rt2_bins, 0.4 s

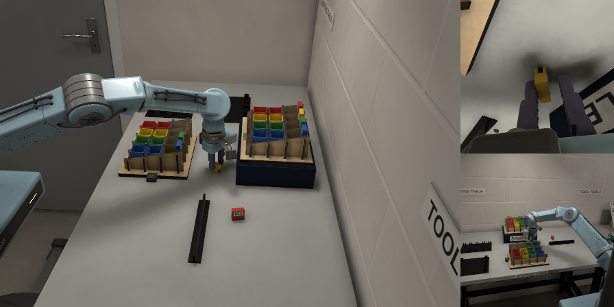R 704 216 30, 0 0 -100, 66 75 0, 24. Base. Camera 782 -785 731, -2 83 -55, 100 4 2

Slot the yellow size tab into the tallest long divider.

0 128 129 127 128 128 128 254 128 128 128
